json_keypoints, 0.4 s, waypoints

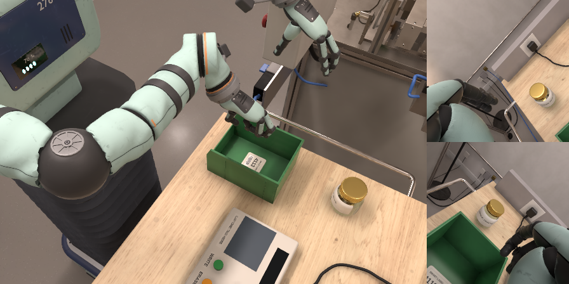R 440 138 168, -1 6 -100, 100 1 -1, 31, tips 13 10 94, 13 69 93, 5 37 63. L 490 234 308, 0 0 -100, -100 0 0, 81, tips 13 10 103, 18 -89 104, 3 -89 105. Camera 620 -286 771, -31 49 -82, 85 52 -1
{"right": {"points": [441.4, 131.5, 287.7, 414.8, 137.8, 168.1, 465.3, 138.5, 167.6], "thumb": [12.8, 9.7, 93.9], "index": [13.3, 69.0, 93.4], "middle": [5.3, 36.6, 62.5]}, "left": {"points": [490.3, 233.9, 428.2, 439.7, 233.7, 308.3, 540.3, 233.8, 308.1], "thumb": [12.7, 10.3, 103.3], "index": [17.8, -89.0, 104.3], "middle": [3.5, -89.5, 105.3]}}

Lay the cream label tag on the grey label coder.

{"right": {"points": [446.9, 158.2, 165.4, 416.6, 167.3, 45.8, 477.0, 168.5, 45.8], "thumb": [12.8, 3.7, 96.9], "index": [12.7, 75.7, 98.7], "middle": [5.3, 36.6, 62.8]}, "left": {"points": [490.2, 233.4, 428.1, 439.7, 233.4, 308.2, 540.3, 233.4, 308.1]}}
